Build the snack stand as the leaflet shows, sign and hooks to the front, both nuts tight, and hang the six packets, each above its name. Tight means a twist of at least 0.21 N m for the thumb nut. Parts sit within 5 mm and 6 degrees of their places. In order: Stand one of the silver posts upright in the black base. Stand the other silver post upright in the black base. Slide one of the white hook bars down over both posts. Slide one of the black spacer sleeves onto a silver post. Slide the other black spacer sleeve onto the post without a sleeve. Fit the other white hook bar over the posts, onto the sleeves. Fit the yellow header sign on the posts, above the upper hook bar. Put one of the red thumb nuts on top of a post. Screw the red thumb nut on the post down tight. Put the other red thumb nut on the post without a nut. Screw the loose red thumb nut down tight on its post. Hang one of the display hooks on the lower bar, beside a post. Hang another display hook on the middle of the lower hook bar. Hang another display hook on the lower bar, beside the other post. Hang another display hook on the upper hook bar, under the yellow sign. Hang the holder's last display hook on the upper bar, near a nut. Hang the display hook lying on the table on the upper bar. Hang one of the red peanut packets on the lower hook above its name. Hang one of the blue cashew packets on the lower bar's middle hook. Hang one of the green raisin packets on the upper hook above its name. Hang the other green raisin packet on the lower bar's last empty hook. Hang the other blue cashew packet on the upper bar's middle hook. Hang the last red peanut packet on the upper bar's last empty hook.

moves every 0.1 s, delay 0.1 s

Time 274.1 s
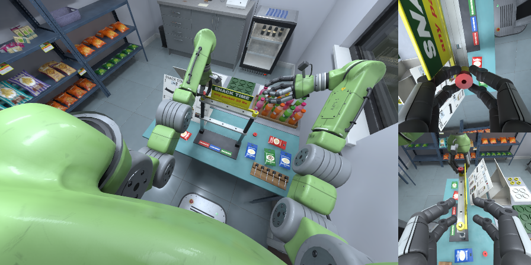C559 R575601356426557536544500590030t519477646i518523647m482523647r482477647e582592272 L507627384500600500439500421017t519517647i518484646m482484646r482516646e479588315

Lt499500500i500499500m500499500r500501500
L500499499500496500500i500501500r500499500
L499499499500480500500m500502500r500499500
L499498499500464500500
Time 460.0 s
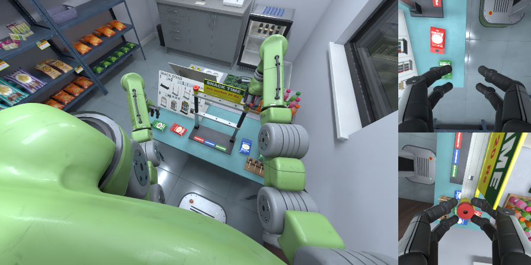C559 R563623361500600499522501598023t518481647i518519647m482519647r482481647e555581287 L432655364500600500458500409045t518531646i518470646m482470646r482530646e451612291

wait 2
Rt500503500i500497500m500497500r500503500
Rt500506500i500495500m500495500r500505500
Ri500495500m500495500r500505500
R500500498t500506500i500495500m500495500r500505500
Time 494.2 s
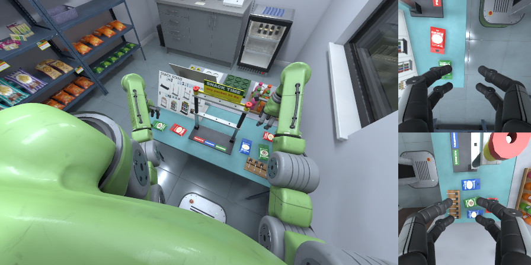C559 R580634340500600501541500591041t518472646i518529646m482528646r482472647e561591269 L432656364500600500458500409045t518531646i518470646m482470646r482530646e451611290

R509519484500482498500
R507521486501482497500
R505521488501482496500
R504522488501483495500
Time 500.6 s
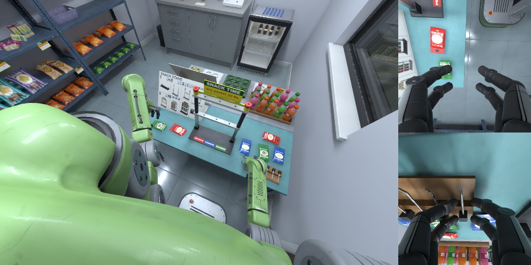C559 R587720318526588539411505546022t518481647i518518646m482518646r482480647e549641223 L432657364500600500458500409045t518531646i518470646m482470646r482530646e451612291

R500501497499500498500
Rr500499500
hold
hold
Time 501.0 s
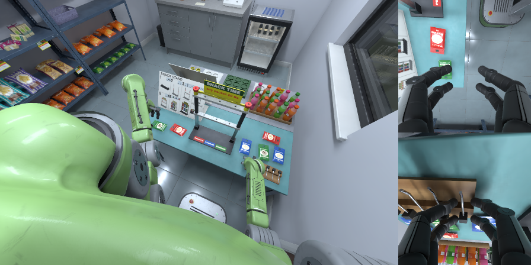C559 R587720318528588538411509546022t518481647i518518646m482518646r482480647e549641223 L432657364500600500458500409045t518531646i518470646m482470646r482530646e451612291

R501501499t500505500i500496500m500496500r500505500
R502500499
R502500498t500505500i500496500m500495500r500505500
Rt500504500i500496500m500495500r500506500
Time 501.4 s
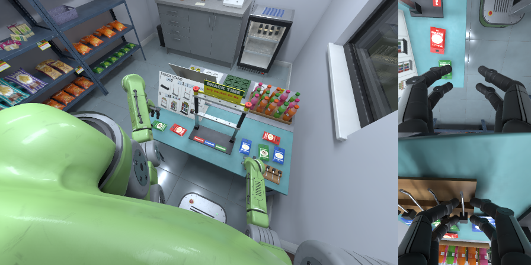C559 R587720318528588538411509546016t518485647i518516646m482516646r482483647e549641223 L432657364500600500458500409045t518531646i518470646m482470646r482530646e451612291

R501500499t500502499i500497499m500497499r500505498
Rt500508496i500488495m500487495r500514494
Rt500514493i500480490m500478489r500523488
Rt500515493i500479489m500475487r500526487
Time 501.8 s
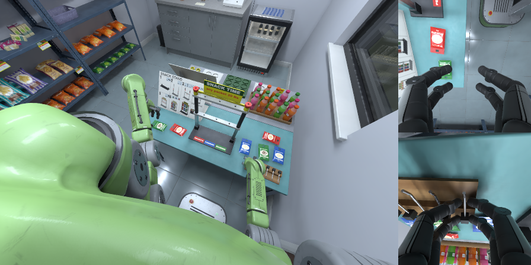C559 R588721317528588538411509546005t518490645i518511645m482514646r482486646e549641223 L432657364500600500458500409045t518531646i518470646m482470646r482530646e451612291

Rt500511494m500474486r500526486
Ri500485492m500475487r500525487
Rt500509495i500486493m500476488r500524488
hold
Rm500477488
Rr500523488
Ri500487493
hold
Ri500486493
Rm500476488r500524488
hold
R500497499
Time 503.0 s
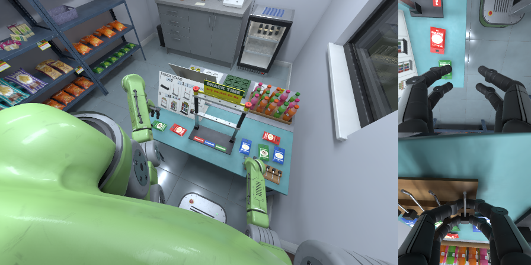C559 R588721317528588538411509546000t518494643i518505642m482513646r482487646e549641223 L432657364500600500458500409045t518531646i518470646m482470646r482530646e451612291

R499495500
R499493499m500477488
R499493499
R499494498r500523488
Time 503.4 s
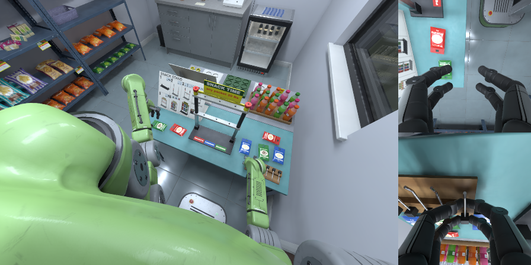C559 R587718317528588538411509546000t518494643i518505642m482513646r482487646e549641222 L432657364500600500458500409045t518531646i518470646m482470646r482530646e451612291

R499494498
R500494499
R500494499
R500494499
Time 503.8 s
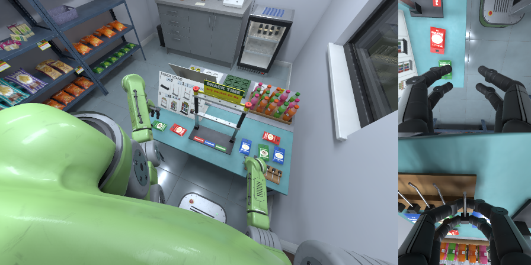C559 R587716317528588538411509546000t518494643i518505642m482513646r482487646e548640222 L432657364500600500458500409045t518531646i518470646m482470646r482530646e451612291

R500494499
R500495499
R500496499
R500497500
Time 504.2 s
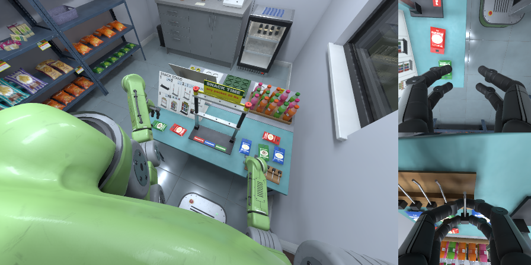C559 R587714317528588538411509546000t518494643i518505642m482513646r482487646e548640221 L432657364500600500458500409045t518531646i518470646m482470646r482530646e451612291

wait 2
R501499499
hold
R498495500e500493502
R494489502
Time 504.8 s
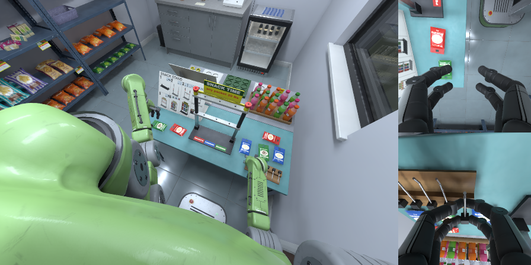C559 R587714317528588538411509546000t518494643i518505642m482513646r482487646e548640221 L432657364500600500458500409045t518531646i518470646m482470646r482530646e451612291

R489481506501500501500
R485475508
R484469510501500502500
R484468509
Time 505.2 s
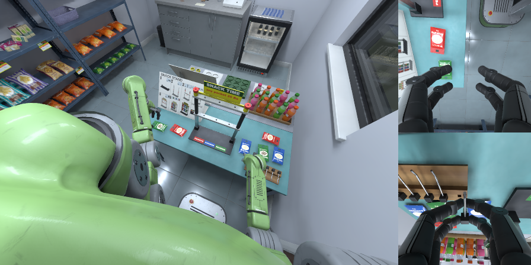C559 R583708320528588539411508546000t518494643i518505642m482513646r482487646e548639221 L432658364500600500458500409045t518531646i518470646m482470646r482530646e451613291

R483469510501500502500
R482472512
R480475514500499502500
R478475517
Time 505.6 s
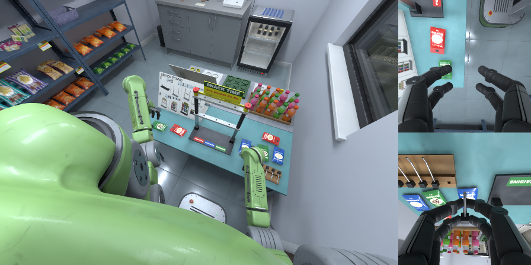C559 R576695325526588540411505546000t518494643i518505642m482513646r482487646e548637223 L432658364500600500458500409045t518531646i518470646m482470646r482530646e451613291

R476477518
R476478519499499501500
R476479519
R477479520500499501500
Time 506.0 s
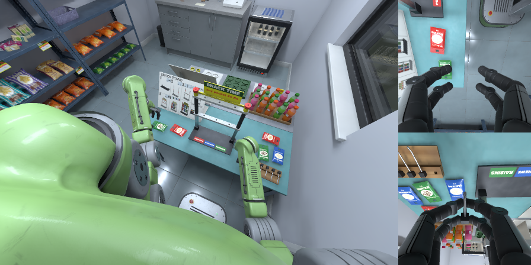C559 R566686333524589540411504545000t518494643i518505642m482513646r482487646e548635231 L432658364500600500458500409045t518531646i518470646m482470646r482530646e451613291

R477480520500499501500r500524488
R476481520499499501500
R476481520499499501500
R478481520
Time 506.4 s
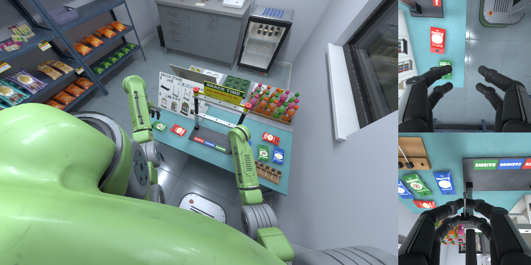C559 R556678342523589539410504544000t518494643i518505642m482513646r482487646e547632241 L432658364500600500458500409045t518531646i518470646m482470646r482530646e451613291

R482484522500499501500
R487487524
R493492525500499501500
R498496525
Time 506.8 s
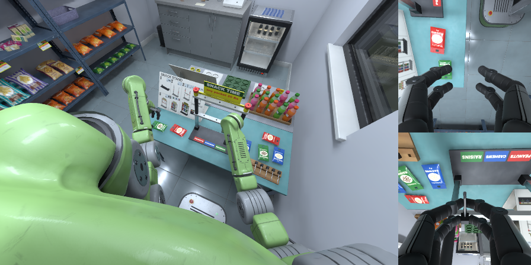C559 R548671352522590539410504543000t518494643i518505642m482513646r482487646e544627252 L432658364500600500458500409045t518531646i518470646m482470646r482530646e452613291

R502498521r500523488
R503500515
R503500508
hold
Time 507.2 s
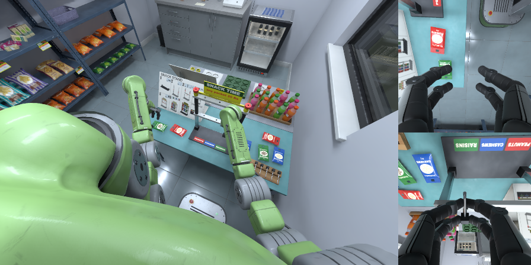C559 R548670362521590538409503542000t518494643i518505642m482513646r482487646e544624260 L432658364500600500458500409045t518531646i518470646m482470646r482530646e451612290

R501498499
hold
hold
hold
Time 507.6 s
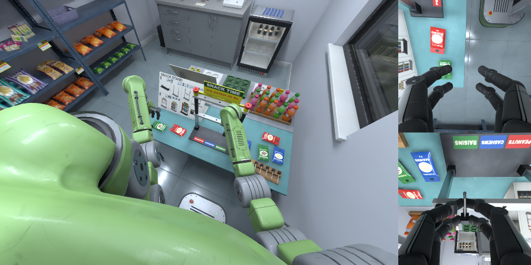C559 R549670363521590539409503542000t518494643i518505642m482513646r482487646e544623261 L432658364500600500458500409045t518531646i518470646m482470646r482530646e451612290

R500500499
R500501499
R501502499
R501503499
R500504499
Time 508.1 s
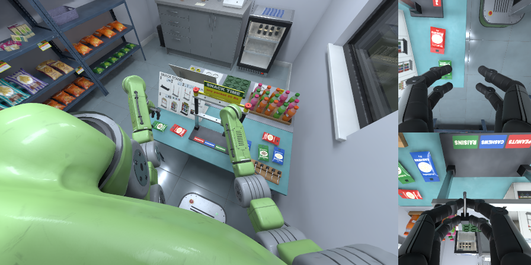C559 R549671363521590539409503542000t518494643i518505642m482513646r482487646e544624261 L432658364500600500458500409045t518531646i518470646m482470646r482530646e451612290

R500504499
R501504499
R501504498
R501504498m500476488
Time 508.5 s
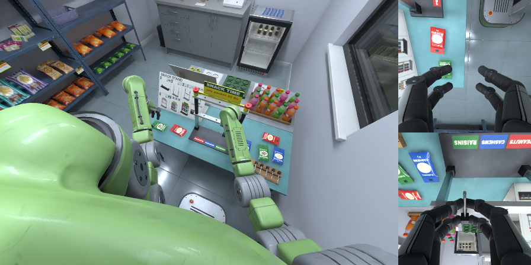C559 R549673363521590539409503542000t518494643i518505642m482513646r482487646e544624262 L432658364500600500458500409045t518531646i518470646m482470646r482530646e451613290

R501503498r500524488
R501503499
R500504498
R500504498
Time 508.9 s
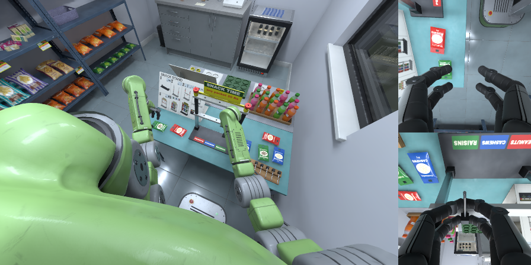C559 R549675363521590539409503542000t518494643i518505642m482513646r482487646e544624261 L433658364500600500458500409045t518531646i518470646m482470646r482530646e452612290

R500503499
R500503499
R500503499
R501499499
